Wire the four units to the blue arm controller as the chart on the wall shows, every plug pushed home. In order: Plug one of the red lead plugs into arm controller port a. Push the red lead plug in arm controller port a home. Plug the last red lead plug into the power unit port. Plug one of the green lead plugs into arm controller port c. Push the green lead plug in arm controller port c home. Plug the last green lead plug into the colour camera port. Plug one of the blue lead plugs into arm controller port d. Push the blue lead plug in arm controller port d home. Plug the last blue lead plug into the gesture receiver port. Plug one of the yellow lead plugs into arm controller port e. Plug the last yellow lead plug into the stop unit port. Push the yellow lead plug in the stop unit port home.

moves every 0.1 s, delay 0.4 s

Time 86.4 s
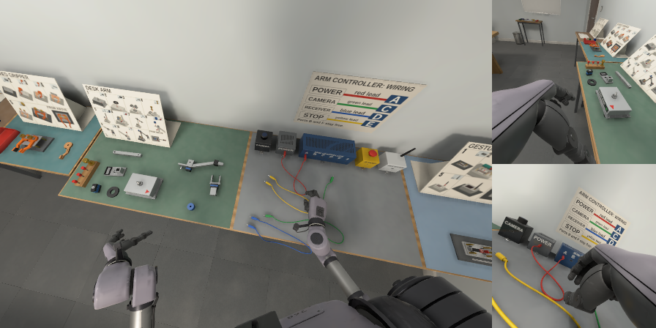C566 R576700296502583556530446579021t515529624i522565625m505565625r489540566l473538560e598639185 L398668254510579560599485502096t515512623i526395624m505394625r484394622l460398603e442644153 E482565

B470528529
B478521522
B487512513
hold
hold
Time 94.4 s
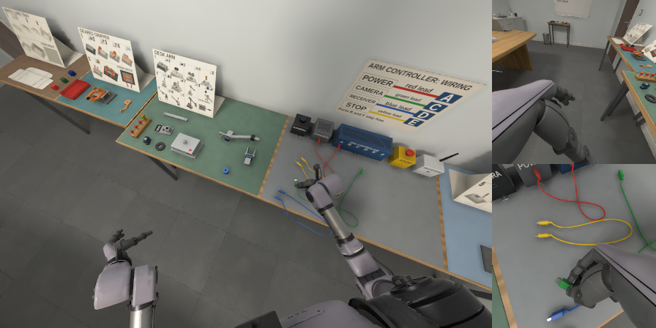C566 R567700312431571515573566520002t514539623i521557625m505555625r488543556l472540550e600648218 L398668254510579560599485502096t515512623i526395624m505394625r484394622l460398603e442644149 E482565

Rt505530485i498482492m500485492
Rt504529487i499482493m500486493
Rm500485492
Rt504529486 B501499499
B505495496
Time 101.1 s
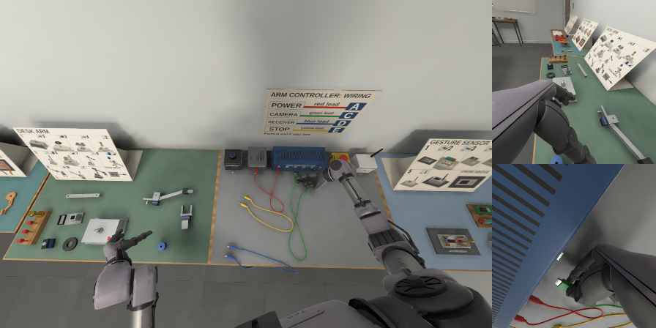C566 R569705322403522504522597490002t514538624i521556627m505553625r488543556l472540550e610639244 L398668254510579560599485502096t515512623i526395624m505394625r484394622l460398603e442645149 E482565

R499499509t506538480i498477489m500482489
R500500506t506537481i498478490
R500499506500500499500t505533484i498480491m500485491
R500498507t506534483m500484491
R499497508t507538480i498477489m500481489
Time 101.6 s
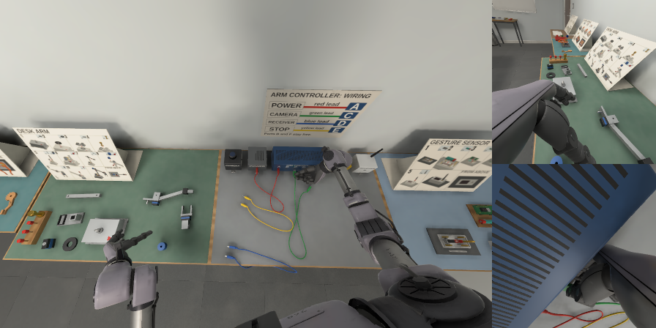C566 R569705328407535497535592482001t514538624i521556626m505553625r488543556l472540550e602641253 L398668254510579560599485503096t515512623i526395624m505394625r484394622l460398603e442645149 E482565

R499497508t508541476i498475488m500479487
Rt509543475i498474487m500478486
hold
hold
R499498504
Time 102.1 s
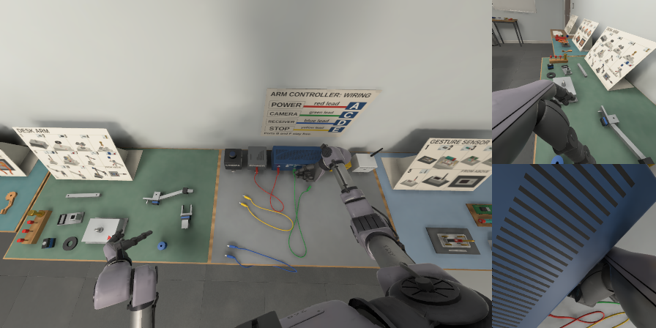C566 R569705330407537496537591481002t513538624i521556626m505554626r488543556l472540550e600640256 L398668253510579560599485502096t515512623i526395624m505394625r484394622l460398603e442644149 E482565

R500499500
R500500494
R500501488
R499501483t508540477i498476488m500479487
R500500483499499500500t506533484i498480491m500483491
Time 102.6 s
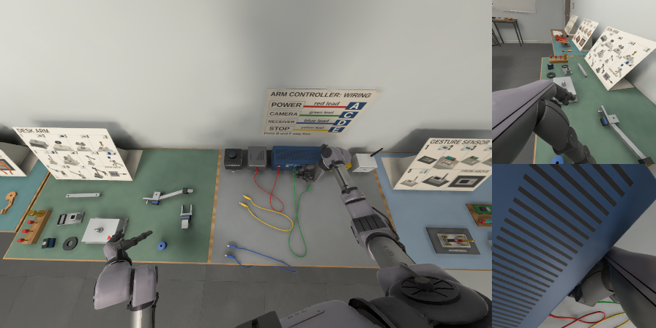C566 R569705330407537497537591482001t512539624i521556626m505554626r488543556l472540550e600641255 L398668254510579560599485502096t515512623i526395624m505394625r484394622l460398603e442644149 E482565

R500499489t506532485m500484491
hold
hold
hold
R500501505
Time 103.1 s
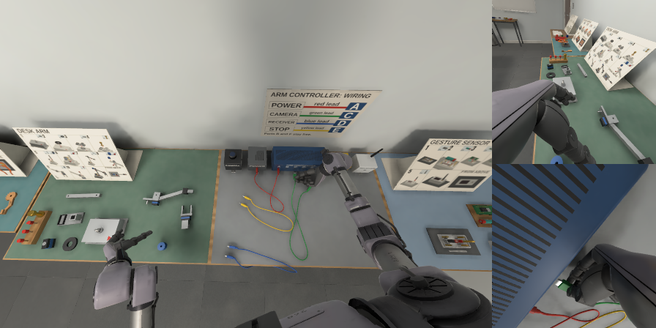C566 R569705323407537496537591482001t513539624i521556626m505554626r488543556l472540550e604641249 L398668254510579560599485502096t515512623i526395624m505394625r484394622l460398603e442644149 E482565

R500501511
R500501515
R500501514501501500500
R500500511
R500499508
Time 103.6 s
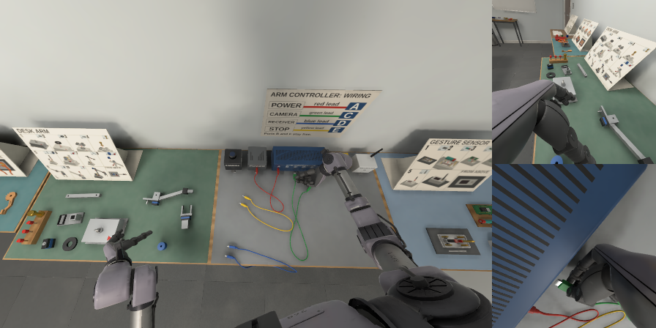C566 R569705324407537496537591482002t513538624i521556626m505554626r488543556l472540550e604641249 L398668254510579560599485502096t515512623i526395624m505394625r484394622l460398603e442644149 E482565

R500498507
R499497507t507534483m500483490
R499497507t508538479i498478489m500480488
Rt509541476i498475488m500478486
Rt509543474i498474487
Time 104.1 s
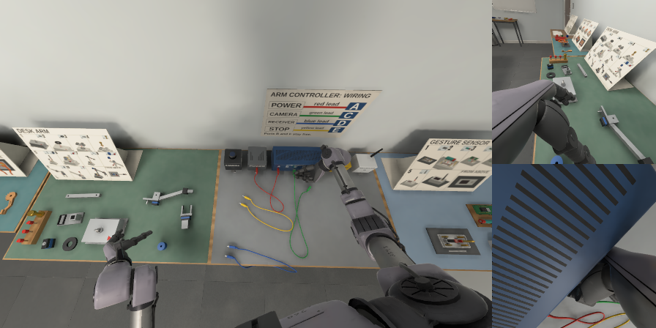C566 R569705329407537497537591482002t512538624i521555626m505554626r488543556l472540550e600641255 L398668254510579560599485502096t515512623i526395624m505394625r484394622l460398603e442644149 E482565

hold
Rt509542475
R500498503
R500499499
R500500493
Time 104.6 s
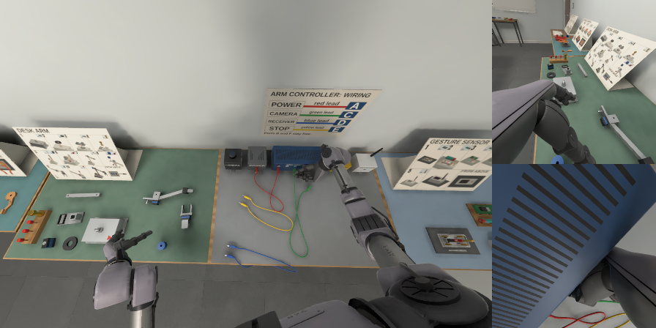C566 R569705330407537497536591482001t512539624i521556626m505554626r488543556l472540550e600641256 L398668253510579560599485502096t515512623i526395624m505394625r484394622l460398603e442644149 E482565

R500501487
R500501483t508536481i498478490m500481489
R500500483t507531485i498481491m500483490
R500499490
R500500496
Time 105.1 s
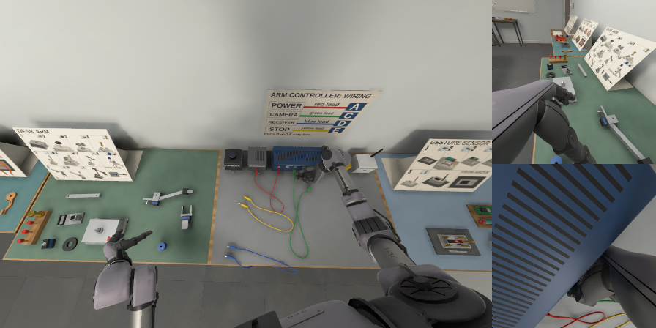C566 R569705328407537497537591482001t512539624i521556626m505554626r488543556l472540550e601641253 L398668254510579560599485502096t515512623i526395624m505394625r484394622l460398603e442645149 E482565

hold
hold
R500500506
R499500513499499500500
R499500516
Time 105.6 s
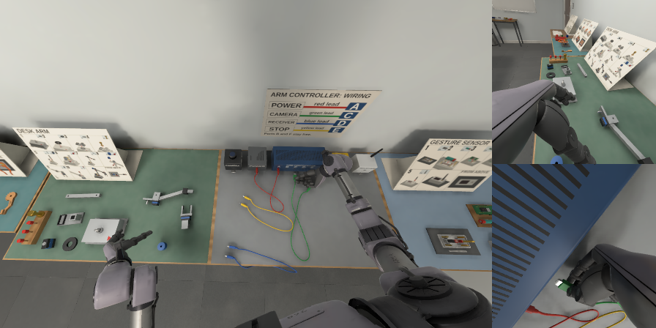C566 R569706322407537497537591482001t513539624i521556626m505554626r488543556l472540550e605641247 L398668254510579560599485502096t515512623i526395624m505394625r484394622l460398603e442644149 E482565

R499500515
R500500510
R499499508
R499498507
R499497508t507536481i498478490m500481489
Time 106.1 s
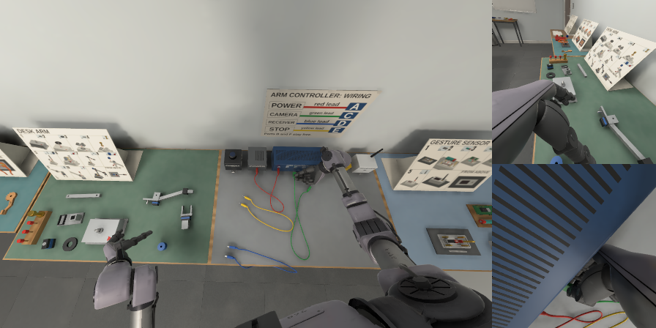C566 R569706327407536496537591482001t513539624i521556626m505554626r488543556l472540550e601641252 L398668254510579560599485502096t515512623i526395624m505394625r484394622l460398603e442645149 E482565

R499497509t508539478i498476488m500479487
Rt509542475i498474487m500477486
hold
R499496508501500500500
hold
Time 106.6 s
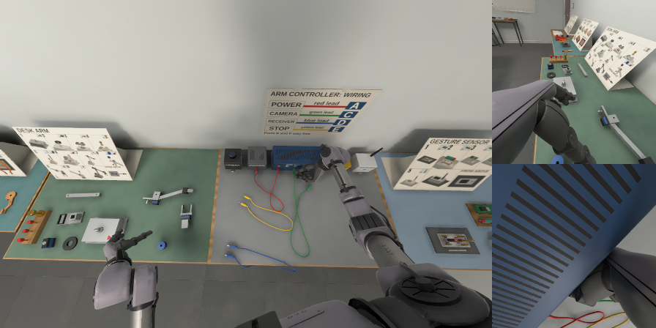C566 R569706329407537495537591481001t512539624i521556626m505554626r488543556l472540550e599641257 L398668253510579560599485502096t515512623i526395624m505394625r484394622l460398603e442644149 E482565

hold
R499497506
R500498504
R500499501
R500500498
R500500492
R500500486t508536481i498477490m500481489
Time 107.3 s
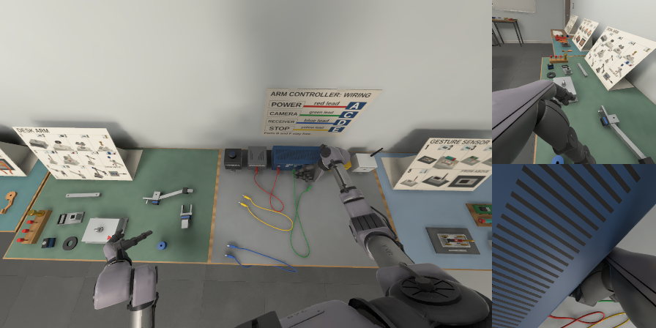C566 R569706329407537496537591481001t512539624i521556626m505554626r488543556l472540550e599641256 L398668253510579560599485502096t515512623i526395624m505394625r484394622l460398603e442644149 E482565

R500500484t507531485i498480492m500483491
R500500487m500483490
R500500493
hold
hold
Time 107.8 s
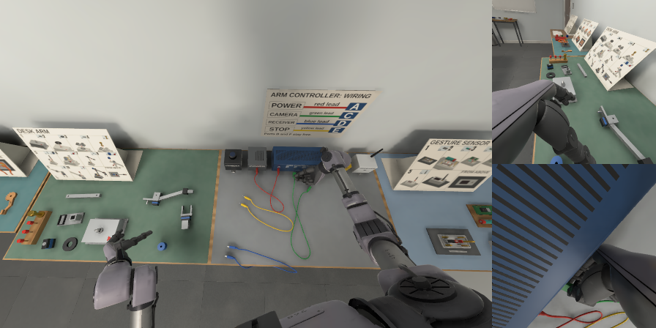C566 R568706325407537496537591482001t512539624i521556626m505554626r488543556l472540550e601641252 L398668254510579560599485502096t515512623i526395624m505394625r484394622l460398603e442644149 E482565

hold
R501498505
R502497511500500499500
R502497515500500498500
R501498514500500498500
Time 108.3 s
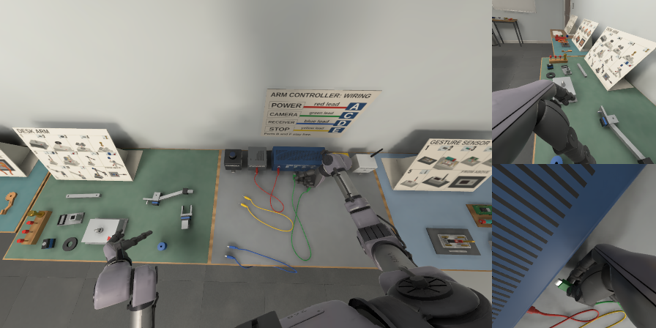C566 R568706323407537496537591482001t513539624i521556627m505554626r488543556l472540550e604642248 L398668254510579560599485502096t515512623i526395624m505394625r484394622l460398603e442644149 E482565

R500499511
R500499508
R500498507
R499497507t506534483i498479490m500482490
R499497507t507537480i498476489m500480489
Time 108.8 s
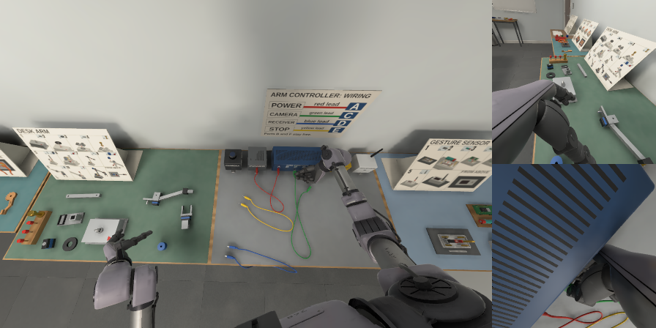C566 R569705329408539496539590482001t513539624i521556627m505554626r488543556l472540550e600641254 L398668254510579560599485502096t515512623i526395624m505394625r484394622l460398603e442645149 E482565

R500497507501500500500t508541477i498474488m500479487
Rt509542475i498473487m500478486
hold
R500497506t509542475m500477486
R500498503
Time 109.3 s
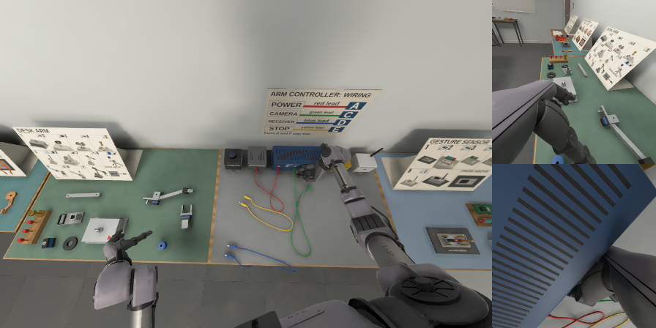C566 R569705330408539496539590481001t513539624i521556627m505554626r488543556l472540550e599641256 L398668253510579560599485502096t515512623i526395624m505394625r484394622l460398603e442644149 E482565

R500499500
R500500494
R500500487
R500501483t508540478i498475488m500479487
R500501483t507533484i498479491m500482490
R500500489t506532485m500483490
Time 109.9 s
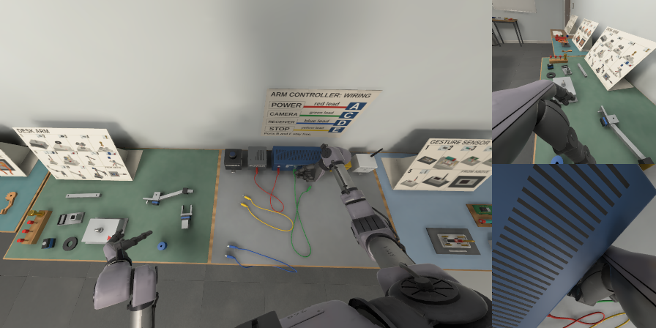C566 R569705330408539497539590482001t513539624i521556627m505554626r488543556l472540550e600641254 L398668254510579560599485502096t515512623i526395624m505394625r484394622l460398603e442644149 E482565

hold
hold
hold
hold
R503499497501500495500
